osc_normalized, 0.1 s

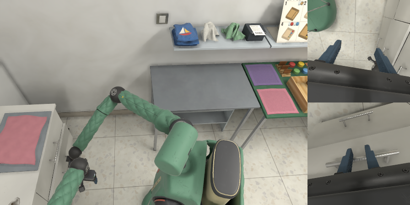R 836 -94 453, 35 12 -93, -31 95 0, 29. L 538 92 837, 0 -1 -100, 99 14 0, 80. Base. Camera 121 430 2120, 11 -60 -79, -97 -23 3

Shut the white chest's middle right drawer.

[0.009, 0.005, 0.000, 0.000, 0.000, 0.000, 0.47, 0.000, 0.000, 0.000, 0.000, 0.000, 0.000, -0.46, 0.000, 0.000, 0.000]
